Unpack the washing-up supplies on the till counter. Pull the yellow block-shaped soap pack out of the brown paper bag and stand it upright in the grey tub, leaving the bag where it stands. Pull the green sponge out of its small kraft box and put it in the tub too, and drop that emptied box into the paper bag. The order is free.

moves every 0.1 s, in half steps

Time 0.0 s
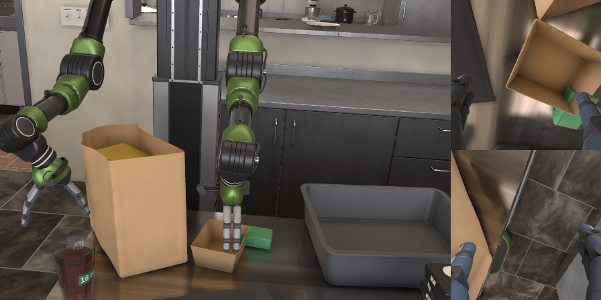C522 R399657516501600498407500462126t500425646i512574647m488574647e400582593 L510658505500600500495500600126t500575645i512426647m488426647e517570569

R500498503t500501500i500499500m500499500 L500498503t500499500i500501500m500501500
R494484501494502498500t500509500i500491500m500491500 L497500500493490502500t500491500i500509500m500509500
R487460497485504496500t500512500i500488500m500488500 L491502495482476506500t500488500i500512500m500512500
R479434494475504496500t500511500i500489500m500489500 L486500499474458510500t500489500i500511500m500511500
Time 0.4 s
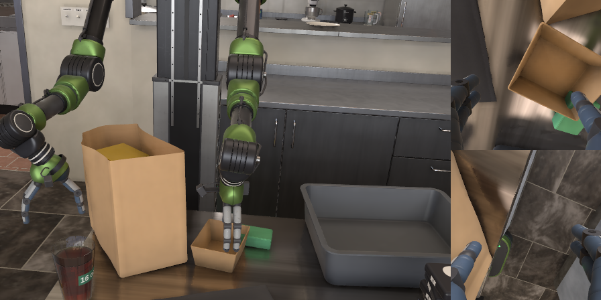C522 R398655516502600495407500463116t500432646i512566647m488566647e400583595 L509658505499600497491503600117t500568646i512434647m488434647e517573571

R477414497468506495500t500510499i500490499m500490499 L482490504469448514500t500489500i500511500m500511500
R477402500462506496500t500511500i500489500m500489500 L480470515468440518500t500489500i500511500m500511500
R481394505459506493500t500503500i500498500m500498500 L481448528470438519500t500489500i500511500m500511500
R484388508458504492500t500515501i500489501m500489501 L481426544476436521500t500489500i500511500m500511500
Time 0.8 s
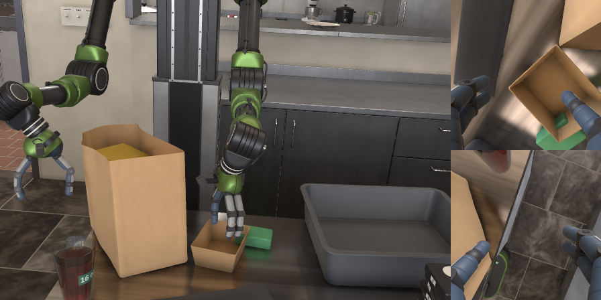C522 R394638515505596473406495467094t500444646i512555647m488555647e400588606 L505653506494597476455519587088t500553646i512448647m488448647e519585588

R489384511458504492500t500502500i500499500m500499500 L480406555480436522500t500497500i500502500m500502500
R498384516458502492500t500514500i500488500m500488500 L478392564485436522500t500486500i500511500m500511500
R508388519461500492500t500498499i500500499m500500499 L475384567491438521500t500500499i500501500m500501500
R517396524465498493500t500508500i500494500m500494500 L471380569497438520500t500487499i500510500m500510500
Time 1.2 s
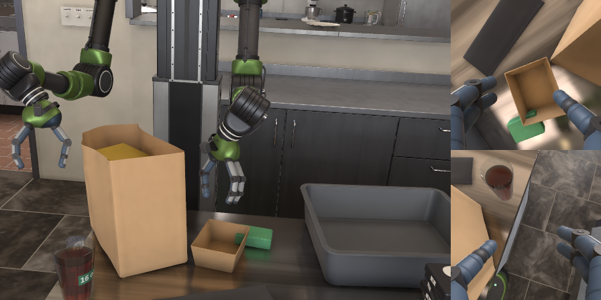C522 R394619516508587451405492470078t500453646i512548647m488548647e401593616 L502635516494594466425518563073t500545646i512455647m488455647e521594607

R526404525468496492500t500494499i500504499m500504499 L470380568500440520500t500502500i500499500m500499500
R535412530472494491500i500503500m500503500 L464380566504440518500
R542420533473490489500 L459380562505442517500t500505500i500497500m500497500
R550428540476488489500 L448382556508440516500
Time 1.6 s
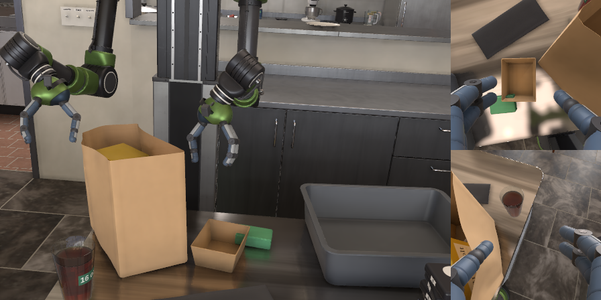C522 R400604521515577438406492467085t500448645i512550647m488550647e403595623 L496616526497594465406509534074t500546646i512455647m488455647e520596618

R558434546477484490500t500499500 L438386550510436516500
R566442552480482490500 L423396539513434516500
R571450556481480488500 L409410528514432514500
R574460558486478486500 L396426515516432512500
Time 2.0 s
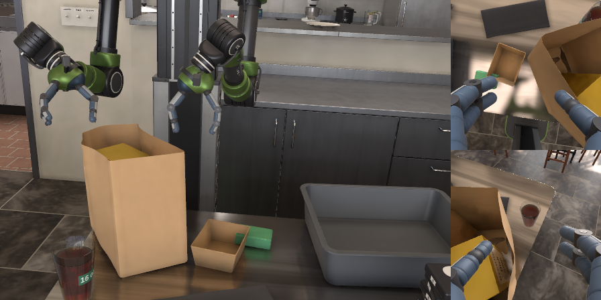C522 R409596528524569432408493460086t500448645i512551647m488551647e406597630 L485600532501596471400501502074t500546645i512455647m488455647e518596617

R574470561487476484500 L385442507517430511500
R575482564488476486500 L376458499517432511500
R572494567490476487500 L368476496518434509500
R567512570493478487500 L366500496517442508500
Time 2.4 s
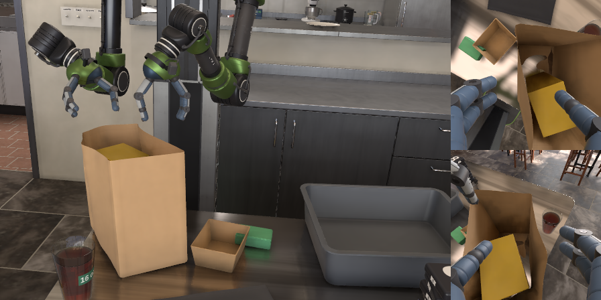C522 R423592539540561431415497448086t500448645i512551647m488551647e409598639 L463593532505598483409498459074t500546645i512455647m488455647e508593609

R560532570496478489500 L367526497513450506500
R547558560501482493500 L386556499510462503500
R531584548507486501500 L414586503506474502500
R518596532512492507500 L445600505504484501500
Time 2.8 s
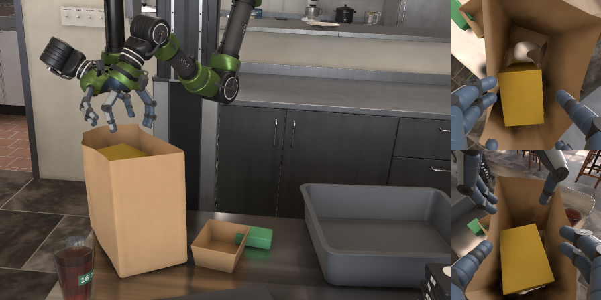C522 R431602548548560436420500440086t500448645i512551647m488551647e413598650 L444602532507599491420500440074t500546645i512455647m488455647e500591606

R508592519515496510500 L472598506
R503568510513498510500 L491574505
R501538506
L502516504
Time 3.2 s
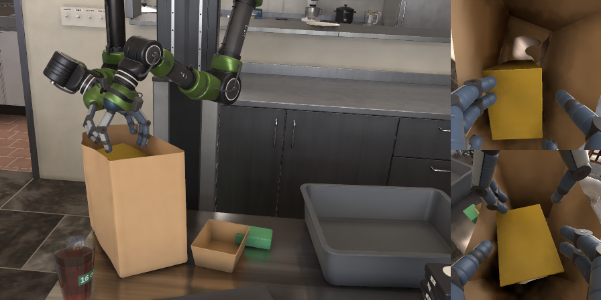C522 R431613550546566441421500439086t500448645i512551647m488551647e413598653 L442613532507599492421501439074t500546645i512455647m488455647e501592610

hold
R500500503
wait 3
R503498502 L503498502
hold
hold
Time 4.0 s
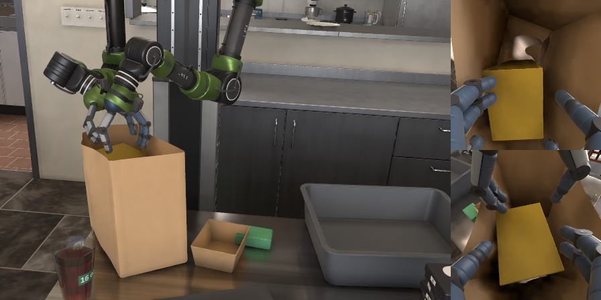C522 R431613550546567441421500439086t500448645i512551647m488551647e414598653 L442614533507599492421500439074t500546645i512455647m488455647e501592610

L503498502
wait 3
R500502503t500495501i500505500m500505500 L504502511t500505500i500495500m500495500
R499506504502500501500t500487501i500514500m500514500 L508506519t500514500i500486500m500486500
R499512507t500484500i500517500m500517500 L512512527t500521500i500479500m500479500
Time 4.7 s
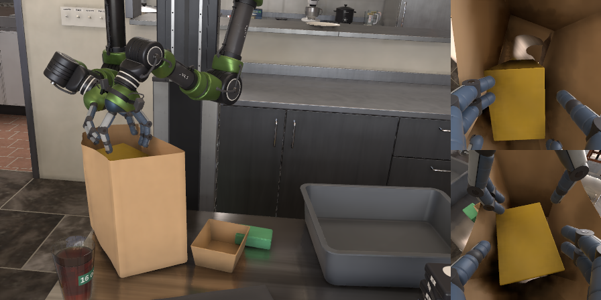C522 R431614550546567441421500439095t500443646i512555647m488555647e414598653 L442614534507599492421500439083t500551646i512450647m488450647e502593611

R499518507503500502500 L512518530
R501526506503500502500 L512530527i500490499m500490499
R500534503505500504500 L508538519
R502544501506500505500 L507548511
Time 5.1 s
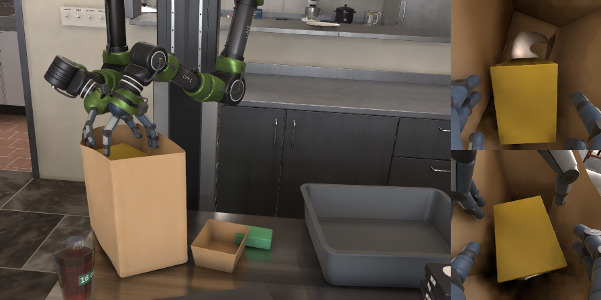C522 R431618551545569443421500439120t500431646i512568647m488568647e414597654 L444619538507599492421500439117t500567646i512434647m488434647e505594616

R502550501508500506500 L503554505
R502552501508500506500 L503556502
R502550501508500506500 L500552503
R500540503506500505500 L500542503499500502500
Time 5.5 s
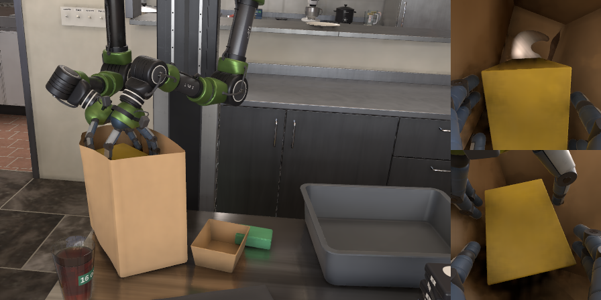C522 R431625551543572445421500439120t500431646i512568647m488568647e413598654 L444627538507599492421501439117t500568646i512433647m488433647e507595618

R500528503 L500530503
R500516503
R503506502500500503500 L502506501
hold
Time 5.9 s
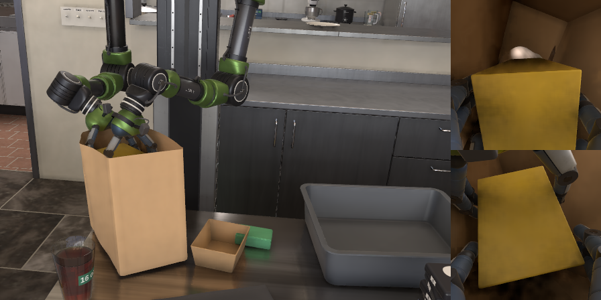C522 R431630551542574447421500439120t500431646i512568647m488568647e413598653 L444631538506599492421500439117t500568646i512433647m488433647e508595619

hold
R500498503500500500500
hold
Rt500502500i500498500m500498500 Lt500498500i500503500m500503500
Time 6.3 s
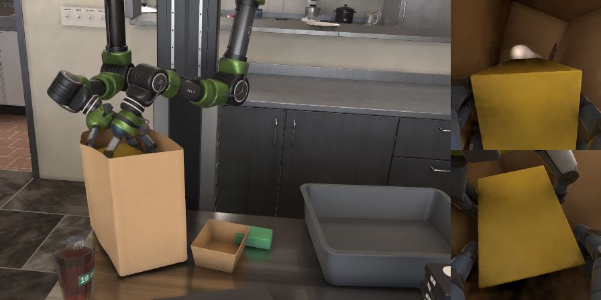C522 R431630551541574447421500439120t500431646i512568647m488568647e413598653 L444632538506599492421500439117t500568646i512433647m488433647e508595619

Rt500505500i500496500m500496500 Lt500495500i500505500m500505500
Li500505500m500505500
Rt500505500i500496500m500496500 Lt500495500i500505500m500505500
Rt500505500i500496500m500496500 Lt500495500i500505500m500505500
Rt500505500 Lt500501500i500505500m500505500
Rt500505500i500496500m500496500 Lt500502500i500505500m500505500
Rt500505500i500496500m500496500 Lt500502500i500501500m500505500
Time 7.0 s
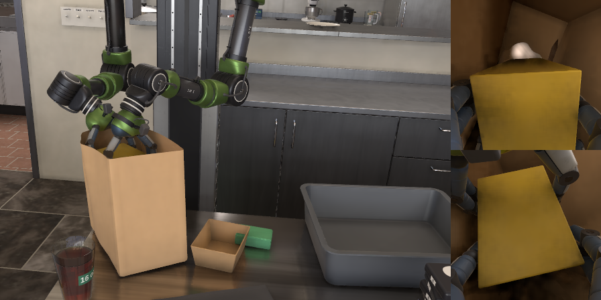C522 R431630551541574447421500439102t500441646i512560647m488560647e413598653 L444632538506599492421500439103t500563645i512442646m488444647e508595619

Rt500505500 Lm500505500
R502500501t500499500i500496500m500501500 Li500499500m500505500
Rt500499500i500496500 Lt500497500i500502500m500502500
Rm500501500 Lt500483502i500513501m500512501
Rt500505500i500498500m500497500 Lt500470501i500523501m500522500
Rt500519501i500489501m500487502 Lt500463498i500529499m500529498
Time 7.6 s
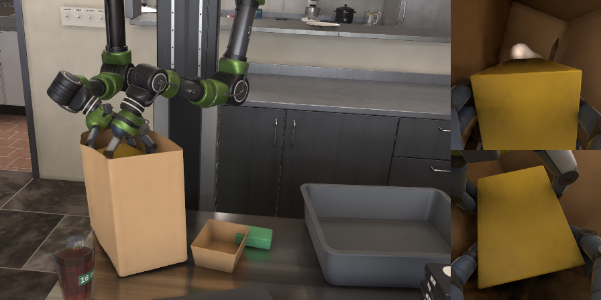C522 R431630551541574447421500439100t500441645i512556647m488561647e413598653 L444632538506599492421500439098t500560646i512443647m488447647e508595619

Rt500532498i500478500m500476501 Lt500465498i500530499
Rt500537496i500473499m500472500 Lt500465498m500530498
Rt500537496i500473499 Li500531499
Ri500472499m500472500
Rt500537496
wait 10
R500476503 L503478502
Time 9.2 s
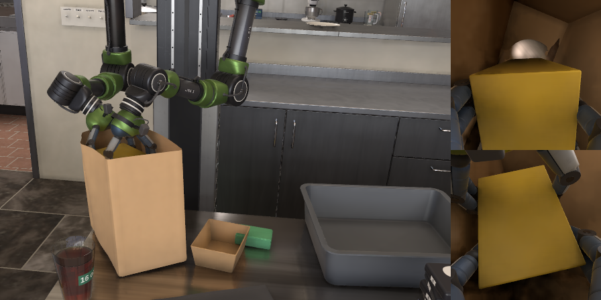C522 R431630551541574447421500438094t500445645i512555647m488558647e413598653 L444632538507599492421500438095t500557646i512444647m488447647e508595619

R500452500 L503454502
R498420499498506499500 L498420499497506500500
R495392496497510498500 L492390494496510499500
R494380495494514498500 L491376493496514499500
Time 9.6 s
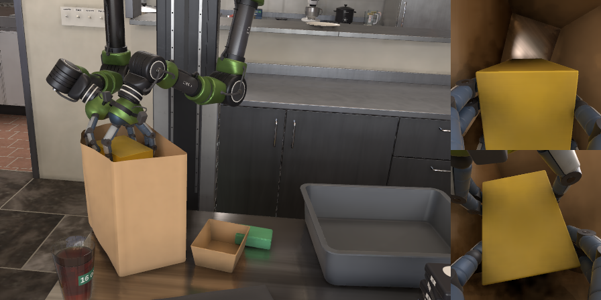C522 R431620551540575447420501440094t500445645i512555647m488557647e413598653 L443621537508599492420501440094t500558646i512445647m488448647e506595617

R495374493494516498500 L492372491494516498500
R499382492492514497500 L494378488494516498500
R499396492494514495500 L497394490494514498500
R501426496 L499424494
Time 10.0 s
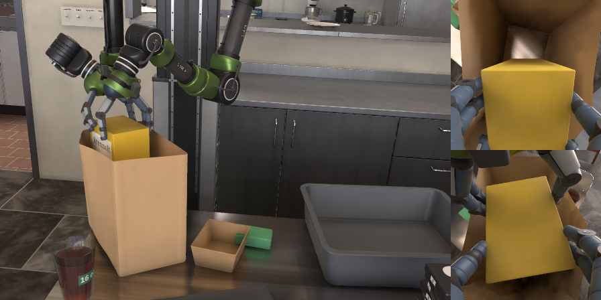C522 R430603549537573442415500447094t500445645i512555647m488557647e412598650 L442604535508599489416501447094t500558645i512446647m488448647e500592610

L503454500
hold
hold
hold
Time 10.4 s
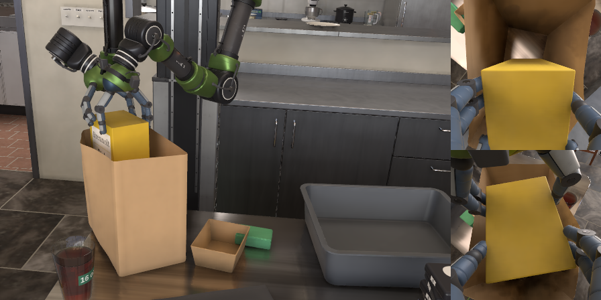C522 R430600549537572441415501447094t500445645i512555647m488557647e412598649 L442602534509599489415501447094t500558645i512446647m488448647e499591608

hold
hold
R508502493498502499500 L511502496499504502500
R517518485500504500500 L518518486
R527538475502506501500 L529540477500506503500
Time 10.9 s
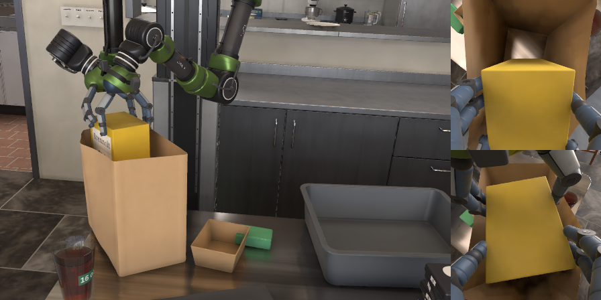C522 R431602548536573442415501448094t500445645i512555647m488557647e412598649 L442603533509599489415502448094t500558645i512446647m488448647e499591608

R533552470502508501500 L533552470502508504500
R535562469 L536564467502508504500
R533566470500508500500 L533568470500508503500
R526566477 L527568478
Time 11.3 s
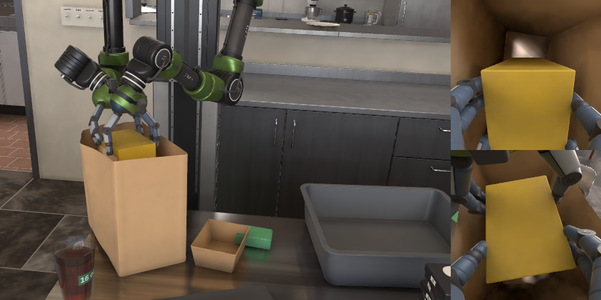C522 R437613543534574442413501451094t500445645i512555647m488557647e412598649 L447615528507599491413502451094t500558645i512446647m488448647e503592609

R517556485 L520564485499504502500
R508546493 L512554494
R501534498 L506540499
R499518502497502500500 L503522502498502503500
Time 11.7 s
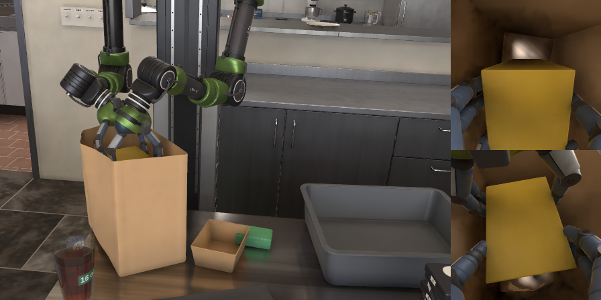C522 R439624541533575442412501452094t500445645i512555647m488557647e412598650 L450626526507599491413502452094t500558645i512446647m488448647e506593610

R499502502
hold
hold
hold
